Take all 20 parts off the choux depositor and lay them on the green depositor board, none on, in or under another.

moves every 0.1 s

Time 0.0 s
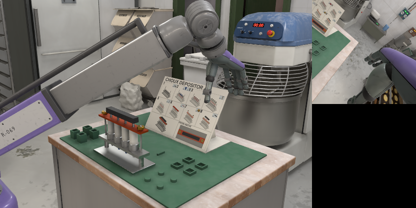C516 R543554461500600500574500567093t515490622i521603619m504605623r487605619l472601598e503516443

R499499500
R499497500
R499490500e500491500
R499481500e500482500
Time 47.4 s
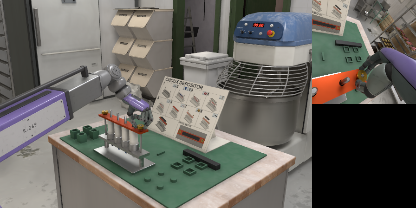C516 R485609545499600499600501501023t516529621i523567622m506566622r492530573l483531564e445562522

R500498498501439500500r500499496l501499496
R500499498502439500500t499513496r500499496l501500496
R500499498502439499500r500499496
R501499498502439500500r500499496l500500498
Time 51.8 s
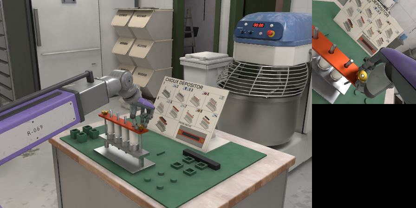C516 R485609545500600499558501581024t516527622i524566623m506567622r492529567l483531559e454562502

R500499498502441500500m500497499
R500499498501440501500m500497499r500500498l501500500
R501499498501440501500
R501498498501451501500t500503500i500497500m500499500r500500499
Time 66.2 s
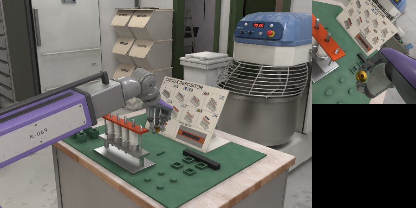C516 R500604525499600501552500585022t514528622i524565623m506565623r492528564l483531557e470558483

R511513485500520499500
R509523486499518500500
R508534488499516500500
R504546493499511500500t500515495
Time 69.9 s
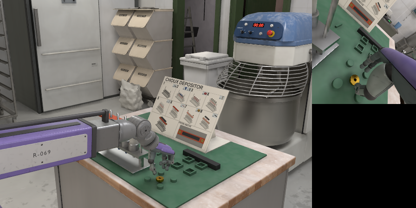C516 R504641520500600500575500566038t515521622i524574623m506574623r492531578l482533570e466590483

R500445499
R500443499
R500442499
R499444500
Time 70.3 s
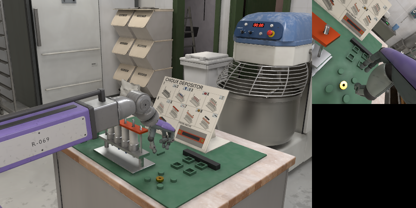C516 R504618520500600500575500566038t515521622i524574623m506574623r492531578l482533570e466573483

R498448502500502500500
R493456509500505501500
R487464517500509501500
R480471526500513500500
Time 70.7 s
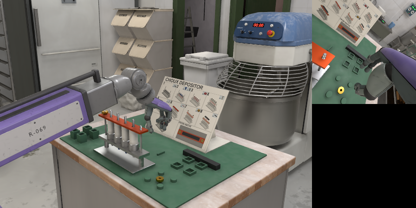C516 R500602525499600500581500559038t515521622i524574623m506574623r492531578l482533570e464558487

R474476533500516500500
R470481537500518500500
R468486538500519500500
R467491537500520500500
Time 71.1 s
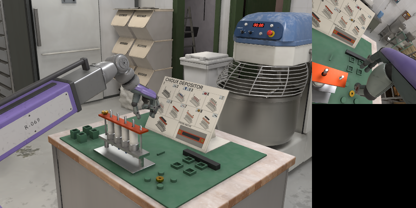C516 R490596538500600500591500540038t515521622i524574623m506574623r492531578l482533570e452551504

R467495536500520500500
R468498536500520500500
R468499535500519500500
R468500535500519500500
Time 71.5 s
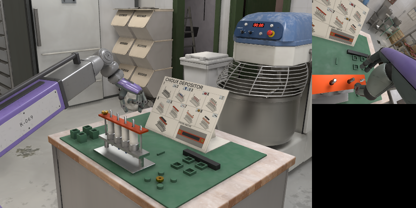C516 R476595555500600500599500511038t515521622i524574623m506574623r492531578l482533570e440550523

R468500534500520500500
R468500535500520501500
R468499535500520501500
R469500534500519500500
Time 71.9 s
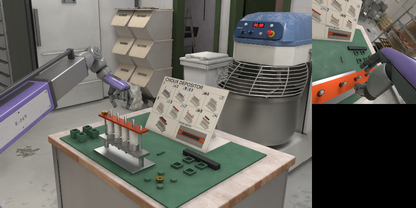C516 R464595569500600500599500483038t515521622i524574623m506574623r492531578l482533570e429550544

R468500534500519500500
R468500534500519501500
R468500535500519501500
R471503531500519501500
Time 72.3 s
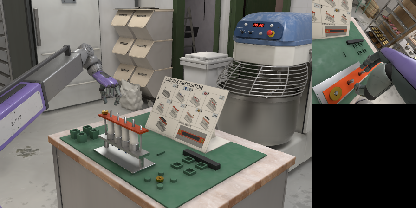C516 R451595583500600500591500458038t515521622i524574623m506574623r492531578l482533570e420550565

R475509526500519500500
R482514519500518500500
R488516513500516500500
R494513506500512501500
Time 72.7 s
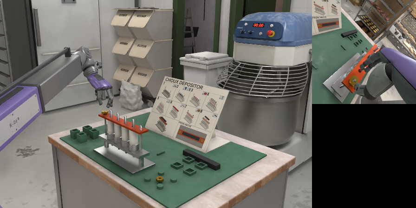C516 R444601591501600500578499438038t515521622i524574623m506574623r492531578l482533570e415554580

hold
hold
R500498498
hold
R500499499
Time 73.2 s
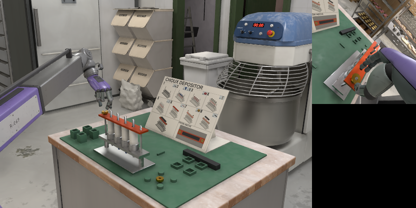C516 R444602591500600500576500435038t515521622i524574623m506574623r492531578l482533570e416555582

R500503499
R500508499
R499511499
R499511499
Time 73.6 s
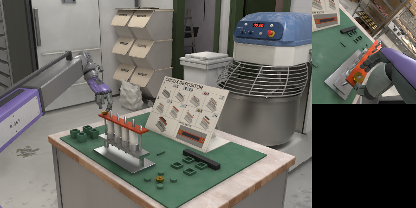C516 R444606592500600500576500435038t515521622i524574623m506574623r492531578l482533570e416558582

R500510498
R500508498
R500504498
R500501499
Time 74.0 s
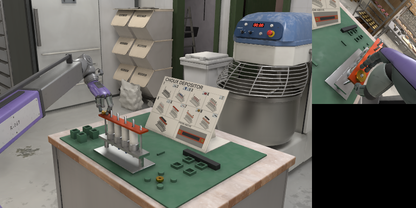C516 R444609591500600500576500435038t515521622i524574623m506574623r492531578l482533570e416561582

hold
Rt500503500i500494500m500496500
Rt500504500i500493500m500495500
Rt500504500i500493500m500495500
Rt500504500m500496500
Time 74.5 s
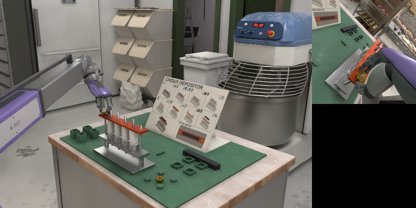C516 R444609592500600500576500435029t515525622i524568623m506569623r492531578l482533570e416561582

Rt500504500
Rt500499500i499496500m500499500
Rt500504499i499494499m500497499r500500498l501500500
Rt501508497i499492498m500495498r500499496l501499497
Rt501508498l501499496
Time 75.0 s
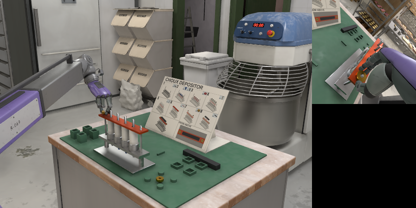C516 R444609591500600500576500435024t515527621i524566623m506566623r492531577l482532569e416561582

Rt501509498r500499496l502499496
Ri499493499r500499496l502500496
Rt501510497i499492498m500495498r500499496l501500496
Rt501508498i499492499r500499496l501499496
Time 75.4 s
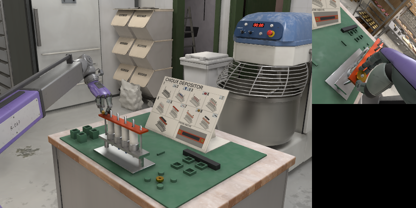C516 R444609592500600500576500435023t515528621i524566623m506566623r492530573l484531564e416561582

R500498498501496500500m500496499r500499496l500499496
R500498498501477500500r500499496l500500496
R500499498501456500500t501507498i498493499r500499496
R499499498500443499500t501506498i499495499m500497499r500499496l500500498
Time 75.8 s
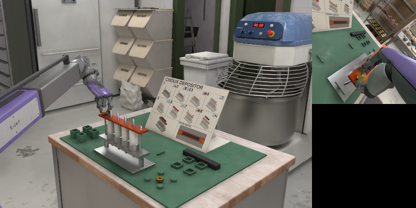C516 R444609591499600500591501460023t515527622i524565623m506566623r492529568l483531558e413561574

R499499499500439499500t500505499m500498499r500500497
R499499499501438500500l501500501
R499499498501438500500
R499499498502439500500r500501498
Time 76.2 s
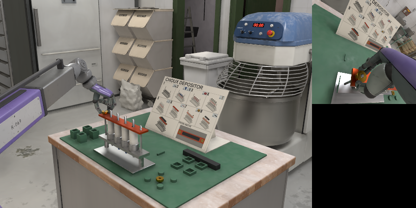C516 R444609592499600499592501540023t515527622i524565623m506566622r492528566l483531557e415561553

R499499498502438500500
R499499498502438500500
R500499498501439500500t501504499i499496499r499501499l500500502
R500499498501439501500r499501500
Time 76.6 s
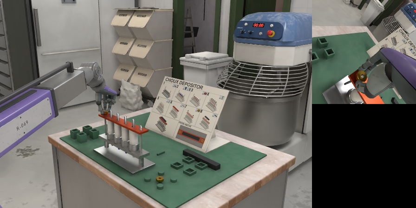C516 R444609592501600499532501595023t515527622i524565623m506566622r492529566l483531558e430562541

R500499498501438501500l500500503
R500499498501438501500r500500499
R500498498501442501500m500498500l501500501
R500498498501459502500t500502500i500499500m500499500r500500499l501500500
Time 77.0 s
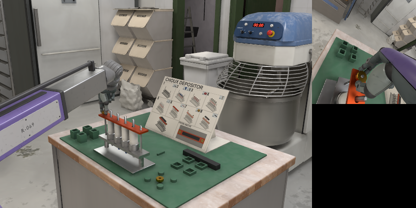C516 R444609592501600500453501588024t516527622i524565623m506566622r492530567l483531559e448561546

R501498498500478502500t499500500i500501500m500501500l500500499
R500499498500491501500t499500500i500501500
R500499499500495501500t499499500i500501500m500502500
R500499499500495501500i500501500
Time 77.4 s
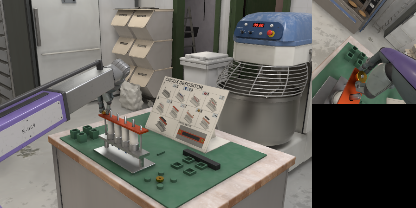C516 R444609592500600501435500576026t515526622i524566623m506568623r492530566l482531558e453561550

R500499498500499500500t500497500i500503500m500503500
R500499498499520500500t500495500i500506500m500504500r500500503l500500504
R500499498499544500500i500507500m500504500l500500505
R500498498500558500500i500504500r500500503l501500507
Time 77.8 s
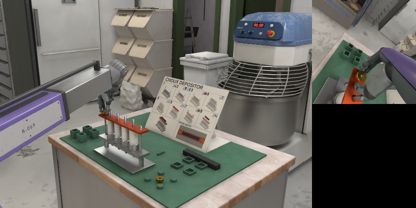C516 R444609591500600499455501589035t515521622i524572623m506572623r492530569l482531561e449562546

R499498498501561500500t500499500r499500503l500501507
R499498499501562499500t500501500r499501503
R499498499501561499500r499501503l500502505
R499498499501562499500r500501503l501501503
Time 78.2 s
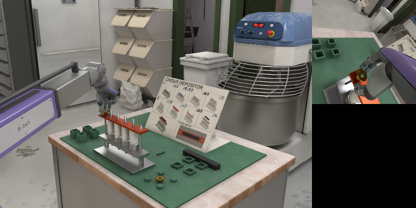C516 R444609591498600499536501593037t515521622i524573623m506573623r491531574l482531567e430562541

R500498499500562498500r500501503
R500498500500562498500l500501502
R500498500500561498500r500500502l500501502
R500498499500561499500r500500501
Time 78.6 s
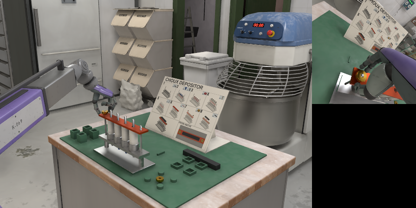C516 R444609591499600501593501536036t515521622i524573623m506573623r491532578l481532570e414562553

R500498499499561499500t500502500i500494499m500499500
R500498499499562499500t500505500i500493499m500495500
R500499499498559499500i500494500
R500499499498541500500t500505500m500495500
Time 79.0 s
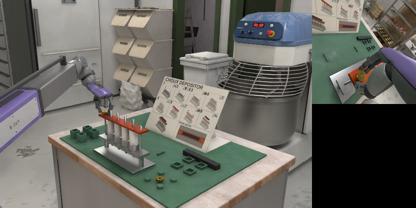C516 R444609591500600501590501457028t515525622i524567623m506569623r491532578l482532570e413561574

R500498499499523500500t500501500i499500500m500500499
R500498499499512500500t500506498i499498499m500498499r500499498l501500499
R500498499499504500500t501510496i499495498m500496498r500499496l502499496
R500499499500481500500t501510497m500496499
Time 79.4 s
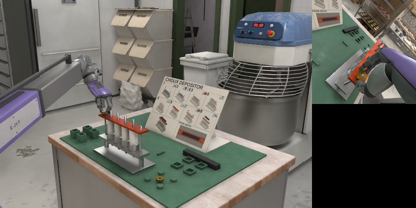C516 R444609592500600500578500438025t515528622i524568623m506568622r491531578l482532570e415561581

R500498498500457500500t502508498i499494499m500495499r500499496l502499496
R500498498500443500500t502509498i499493499m500495499r500499496l501499496
R500498498501439500500t500511497m500495499r500499496l501499496
R500498499501438500500t500513496i499492498m500494498r500499496l501499496
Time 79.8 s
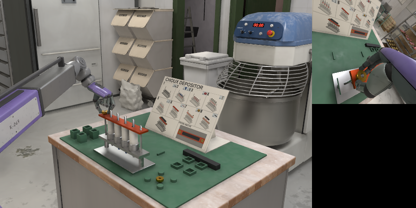C516 R444609591499600499600501500023t516528621i524567623m506566622r492530572l483531563e412561563

R500498499501439500500t500515495i499491498r500499496l501500496
R500499499501438500500m500494498r500499496
R500499498502439500500i499492499r500499496l500500498
R499498498502439500500r500500496l500500498
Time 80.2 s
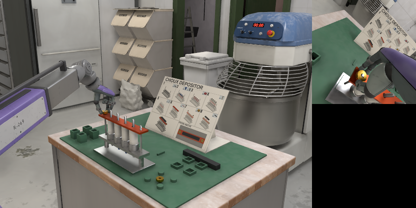C516 R444609591500600498567501574022t516529621i524566623m506566622r492529568l484530559e421562545

R500498499502439501500
R500499499501438501500t500513496i499491498m500493497r500500496l500501499
R500498499501438501500
R500498499501438501500
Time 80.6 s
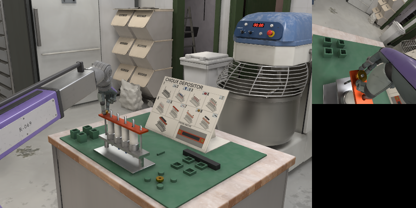C516 R444609591501600499491501600022t515529621i524566623m506566622r492528565l483531556e439561541

R500498499501441502500t500510498i499495499m500495499
R500498499501459502500t500504499i500499500m500499500r500501500
R500498499501479502500t500501500i500501500m500501500r500500501
R499498498500491501500t500500499i500501500
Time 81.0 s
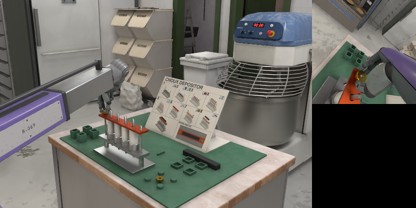C516 R444609592500600501438500579024t516527622i524566623m506566622r492529565l483531556e452561549

R499499498500494501500i500501500m500502500
R500499499500495501500t500500499i500502500
R500499499500500500500t500498500i500504500m500503500
R500498499499521500500t499497500i500504500m500503500
